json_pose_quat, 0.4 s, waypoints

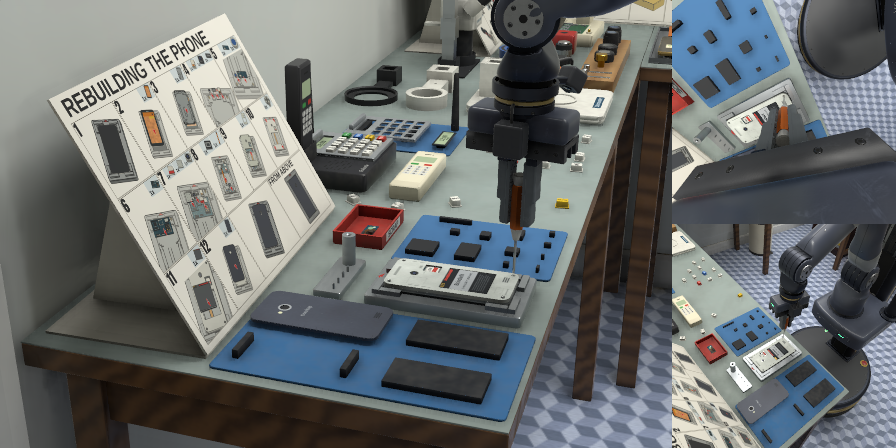R 428 2 98, 0 0 -100, -98 18 0, 13. Base. Camera 254 1055 537, 32 -86 -39, -94 -34 -2
{"arm": {"position": [0.428, 0.002, 0.098], "rotation": [0.002, -0.639, 0.769, -0.001], "gripper": 0.013}, "base": [0.000, 0.000, 0.000]}

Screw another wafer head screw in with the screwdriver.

{"arm": {"position": [0.428, 0.001, 0.098], "rotation": [0.002, -0.911, 0.413, 0.000], "gripper": 0.000}}
